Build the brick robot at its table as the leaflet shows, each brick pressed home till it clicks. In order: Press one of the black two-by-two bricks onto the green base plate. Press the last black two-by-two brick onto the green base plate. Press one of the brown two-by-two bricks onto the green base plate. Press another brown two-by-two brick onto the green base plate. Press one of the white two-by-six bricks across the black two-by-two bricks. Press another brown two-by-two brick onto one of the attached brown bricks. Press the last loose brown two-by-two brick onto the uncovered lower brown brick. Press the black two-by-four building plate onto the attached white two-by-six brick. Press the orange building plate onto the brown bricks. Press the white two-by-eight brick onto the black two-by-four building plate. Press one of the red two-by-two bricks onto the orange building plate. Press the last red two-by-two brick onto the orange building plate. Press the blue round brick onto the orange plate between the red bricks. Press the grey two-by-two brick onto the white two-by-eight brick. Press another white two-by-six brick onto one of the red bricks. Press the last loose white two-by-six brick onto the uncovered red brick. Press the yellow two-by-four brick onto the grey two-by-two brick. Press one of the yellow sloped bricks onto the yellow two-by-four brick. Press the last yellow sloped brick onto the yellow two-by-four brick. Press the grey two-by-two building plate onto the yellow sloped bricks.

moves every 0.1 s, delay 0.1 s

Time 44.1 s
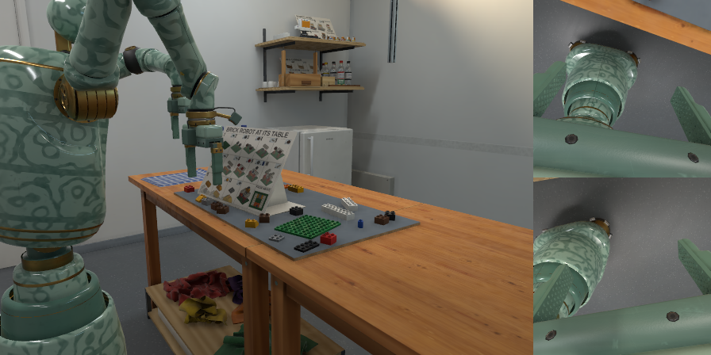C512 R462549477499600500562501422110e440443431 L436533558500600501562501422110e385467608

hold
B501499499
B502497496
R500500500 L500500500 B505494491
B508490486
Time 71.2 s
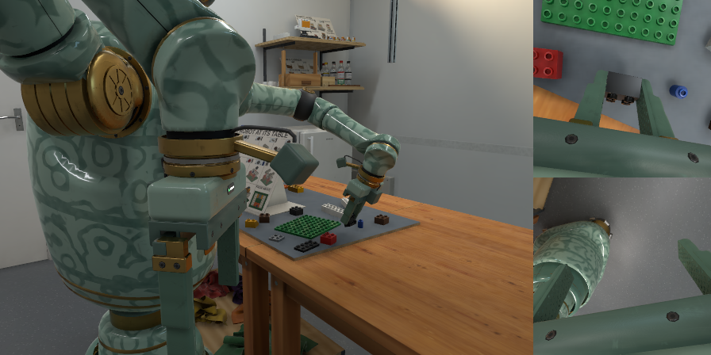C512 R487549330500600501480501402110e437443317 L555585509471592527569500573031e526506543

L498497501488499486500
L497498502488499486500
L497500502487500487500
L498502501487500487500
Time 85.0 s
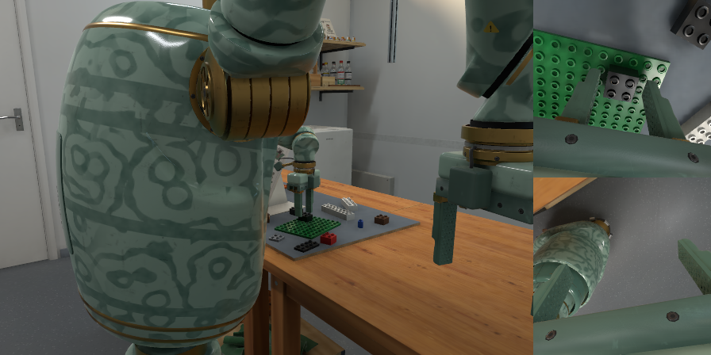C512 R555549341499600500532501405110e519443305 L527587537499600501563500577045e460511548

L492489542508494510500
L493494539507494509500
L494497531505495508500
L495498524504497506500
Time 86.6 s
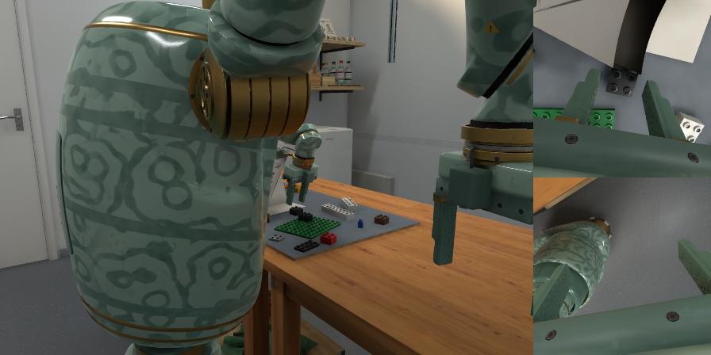C512 R555549341499600500532501405110e519443305 L522586558485597519578500562045e462510548

L500517499
L500510500
hold
hold
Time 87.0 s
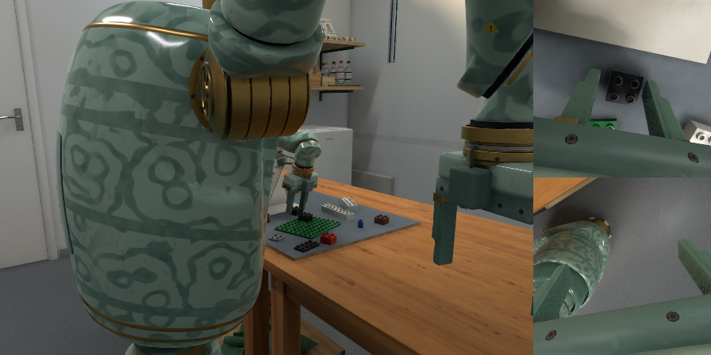C512 R556549341499600500532501405110e519443305 L522593558485597519579500561045e463512547

hold
L500500500500500500485
hold
hold
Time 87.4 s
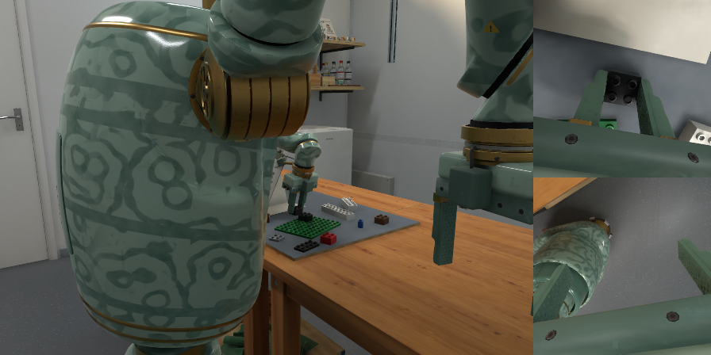C512 R556549341499600500532501405110e519443305 L522593558485597519579500561031e464512547

hold
L500499500500500500490
L500499500500500500490
L500499500500500500490
hold
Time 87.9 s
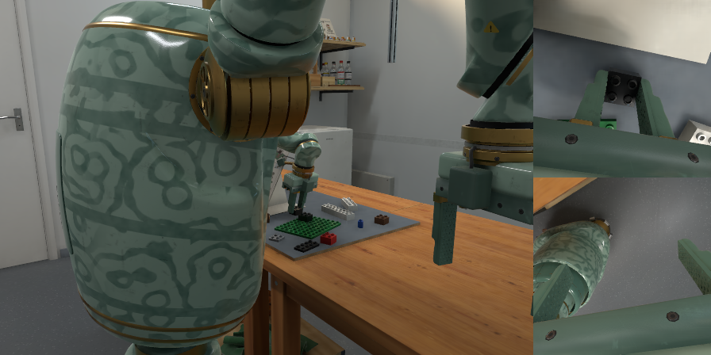C512 R556549341499600500532501405110e519443305 L522593558485597519579500561030e464512547

L499500499
hold
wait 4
L500488500
L500477498
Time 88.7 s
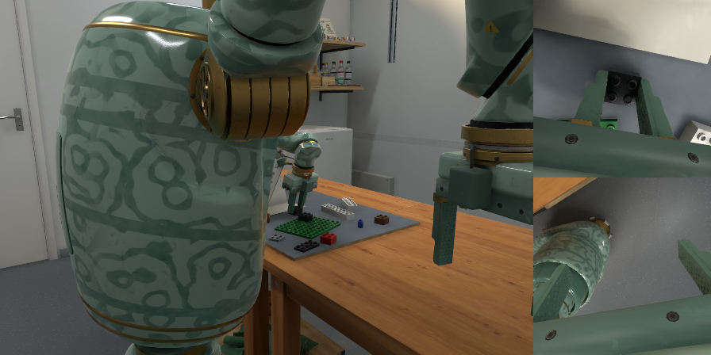C512 R556549341499600500532501405110e519443305 L522593558485597519579500561030e464512547

L498473488500497500500
L496475475500495500500
L495481462500493500500
L494490453499492500500
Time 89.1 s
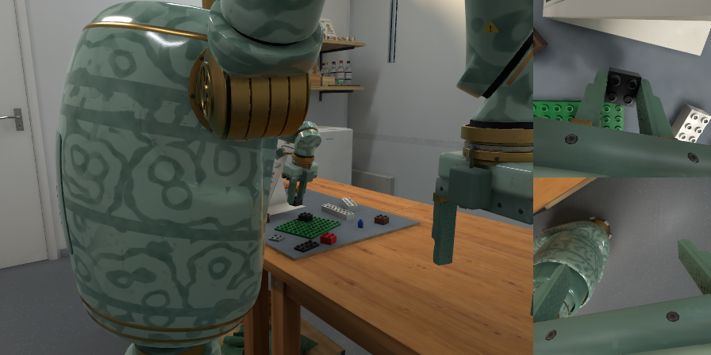C512 R555549341499600500532501405110e519443305 L522583553485597519577499564030e461509548

L494497450499492500500
L494501451499492501500
L495506458499493501500
L496510468499495500500e510504499
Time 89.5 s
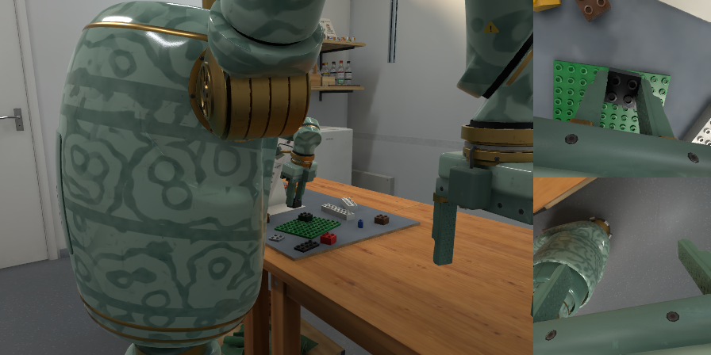C512 R555549341499600500532501405110e519443305 L519580533483597517569499573030e462510548

L498514481499496500500e508505499
L499516491
L499511497
hold
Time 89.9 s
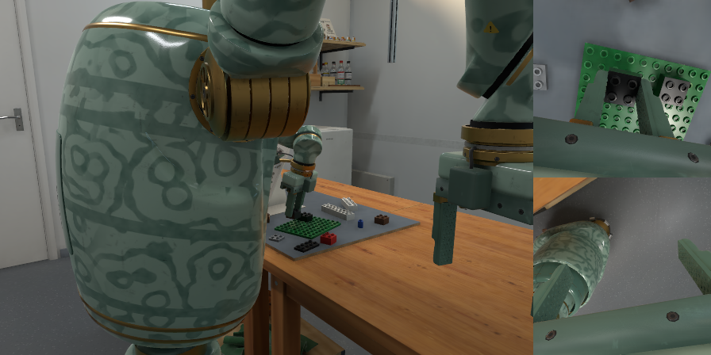C512 R556549341499600500532501405110e519443305 L518586524482597515564500577030e466512547

hold
hold
L500500500
L500502500
L499506500
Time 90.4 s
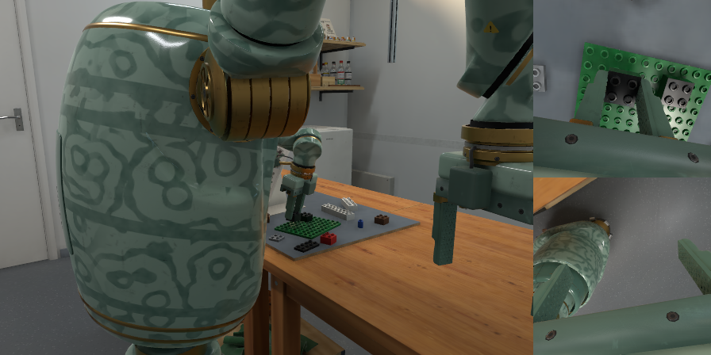C512 R556549341499600500532501405110e519443305 L518587524482597515564500576030e466513547

L499508501500499500500
L500507501
L500505500
L499503499
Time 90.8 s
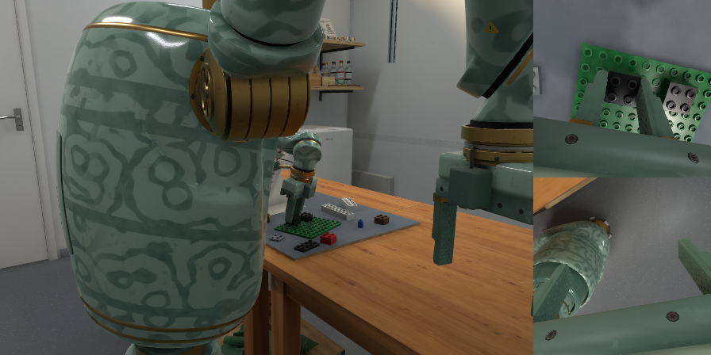C512 R556549341499600500532501405110e519443305 L518590524481597515564500577030e467514547

L499502500
L500501500
hold
hold
L500504500
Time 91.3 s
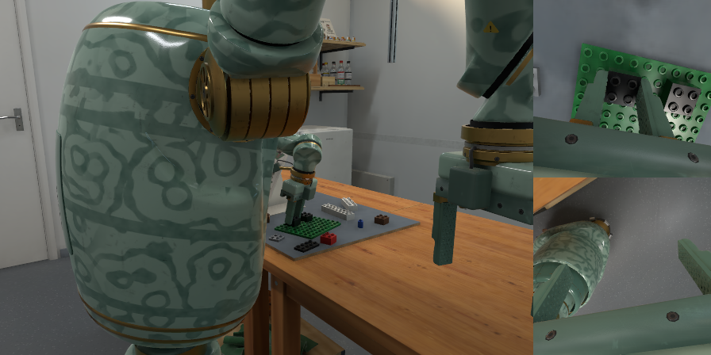C512 R555549341499600500532501405110e519443305 L518590524481597515564500577030e467514547

L500507500
L500510500
L500513500
hold
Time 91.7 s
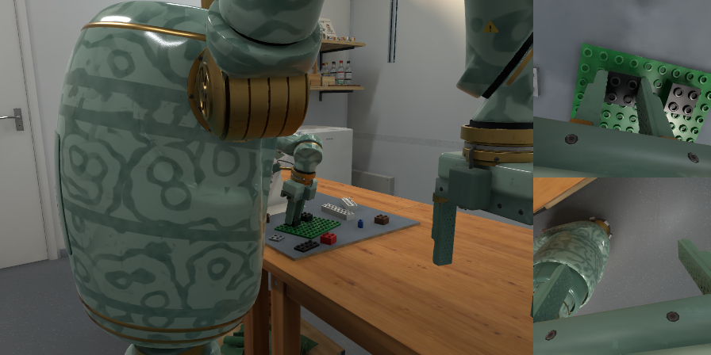C512 R555549341499600501532501405110e519443305 L518591524481597516564500577030e468514546

hold
hold
L500504500
L500501500500501499515
L500500500
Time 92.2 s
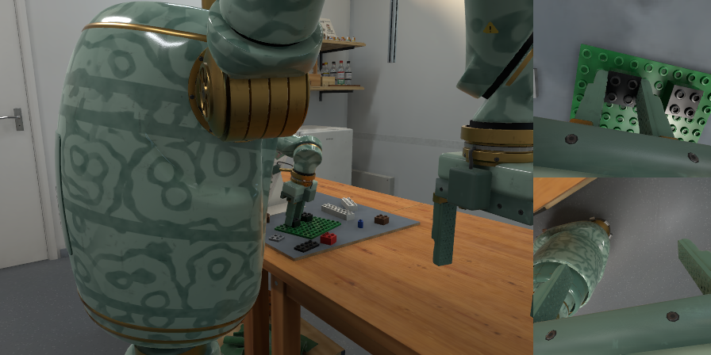C512 R555550341499600500532501405110e519443305 L518592524481597516564500577033e467515546

hold
hold
L499497500
L500488500
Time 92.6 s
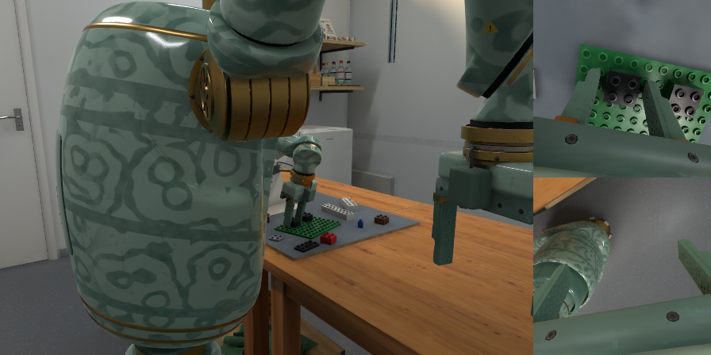C512 R555549341499600500532501405110e519443305 L518592524482597516564499577045e467515546

L500479501499502500500
L497478502498508498500
L494482505497514497500
L489488509497517497500
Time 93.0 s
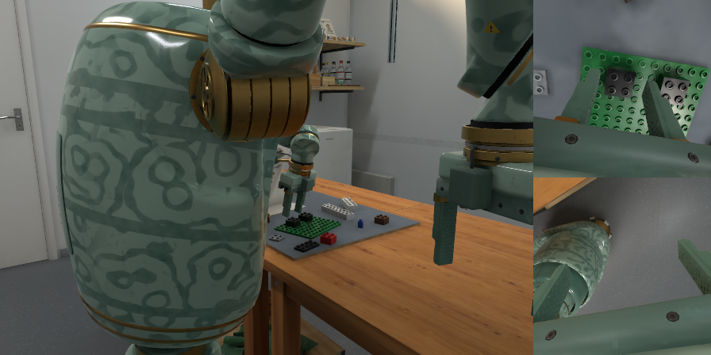C512 R556549341499600500532501405110e519443305 L517584524485598515570500571045e464511547

L487493511497518497500
L485497512496518497500
L485499512496517498500
L484500512496517498500
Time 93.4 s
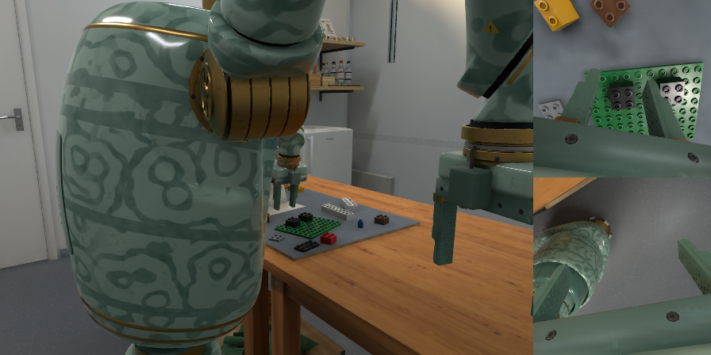C512 R555549341499600500532501405110e519443305 L512581529493599513586500550045e453507548

L484500512496517498500
L484500511496517498500
L484500511496517499500
L483501511495517499500
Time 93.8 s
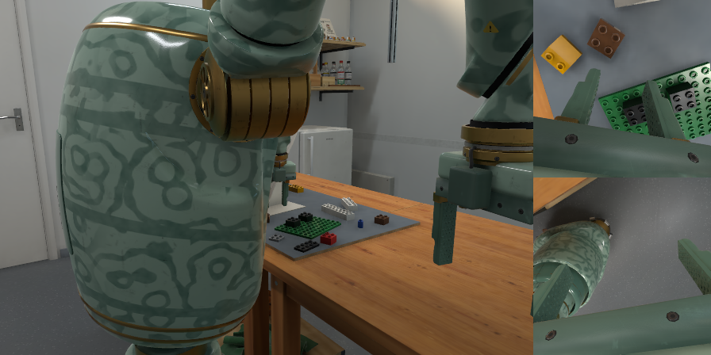C512 R555549341499600501532501405110e519443305 L505581534498600508596500527045e441502547

L483501510495517499500
L483500510496516499500
L485500509496515500500
L490500505497509500500
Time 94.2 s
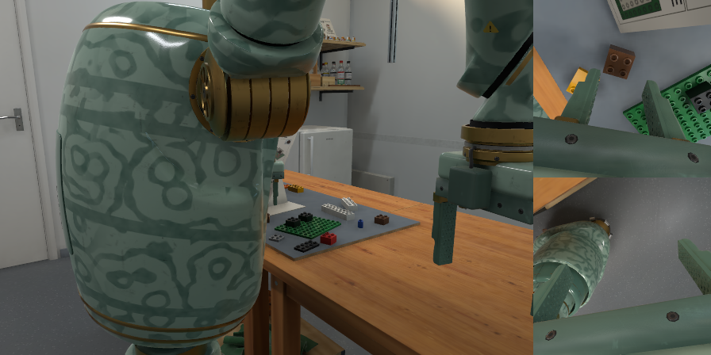C512 R555549341499600500532501405110e519443305 L498582539500600502600499502045e432498544

L496500502499503500500
hold
hold
L502511501501501500500
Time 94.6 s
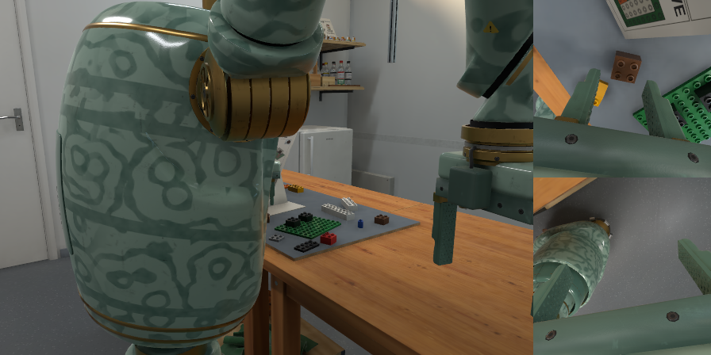C512 R555549341499600500532501405110e519443305 L496582540500600500600500496045e430497543

L504521501
L503524501
L500521501
L499515500
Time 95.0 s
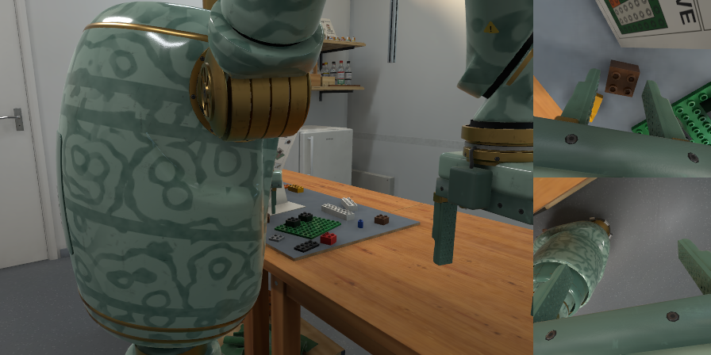C512 R556549342499600500532501405110e519443305 L497590540500600500600500495045e434499545

L500508499
L500503499
hold
hold
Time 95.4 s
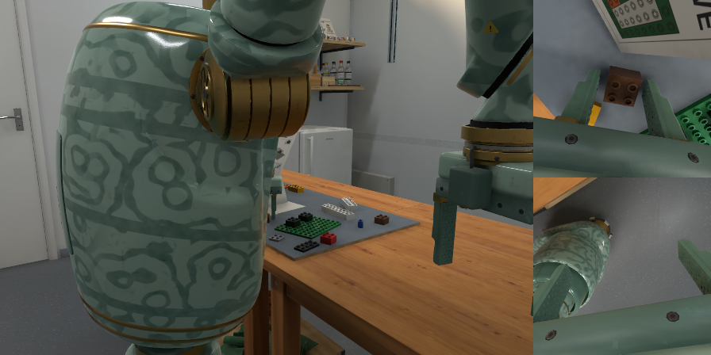C512 R556549341499600500532501405110e519443305 L497593540500600500600500495045e436500545

L500499500500500501485
hold
L500500500500500500500
hold
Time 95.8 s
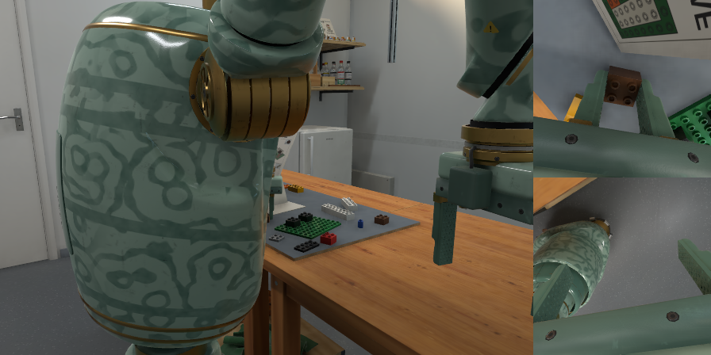C512 R556549341499600500532501405110e519443305 L497593540499600500600501495031e436501545

hold
L500499500500500500490
L500499500500500500490
L500500500500500500490
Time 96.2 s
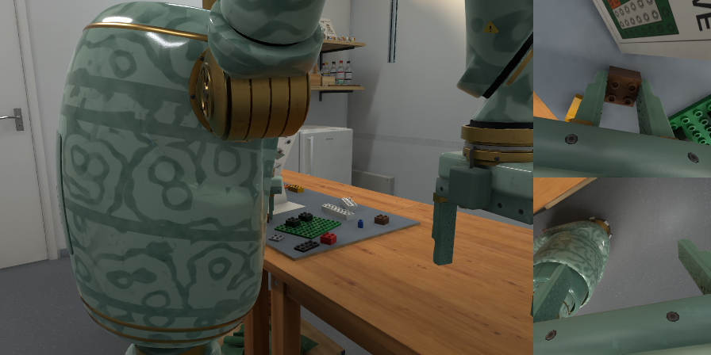C512 R555549341499600500532501405110e519443305 L497593540500600500600500495030e436501545

hold
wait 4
L500488500
L502476499500501500500
L513472496500507500500
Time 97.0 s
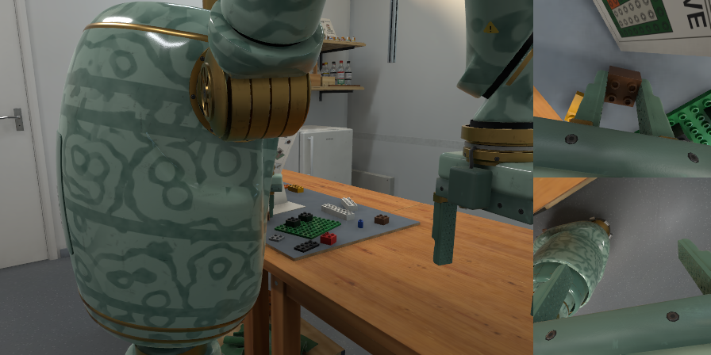C512 R556549342499600500532501405110e519443305 L497590540500600500600500495030e435500545

L527476493500513500500
L539484490500517500500
L545490489500518500500
L548494488500518500500e545514507
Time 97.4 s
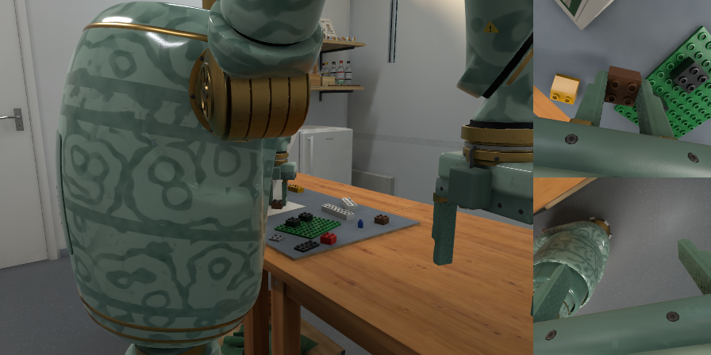C512 R556549341499600500532501405110e519443305 L510581537500600500597500476030e440502546

L549497488500518499500
L549499488500518499500
L547501488500518500500
L541504490500516499500
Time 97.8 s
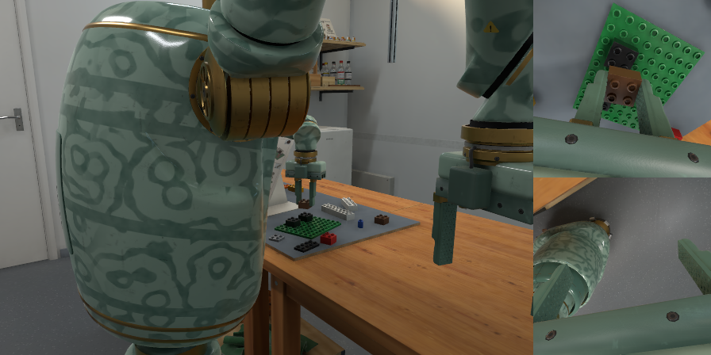C512 R556549341499600500532501405110e519443305 L531581532500600500587500451030e460507548

L532508492500513499500
L519513495500509499500
L508516498500505499500
L501511499
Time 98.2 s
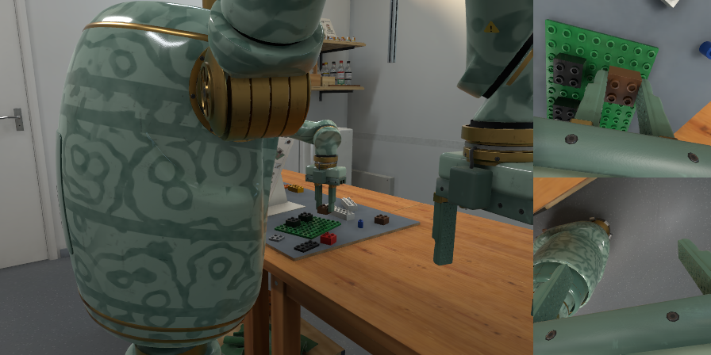C512 R556549341499600500532501405110e519443305 L543585529500600500577500437030e474511546

hold
L499500500
hold
hold
hold
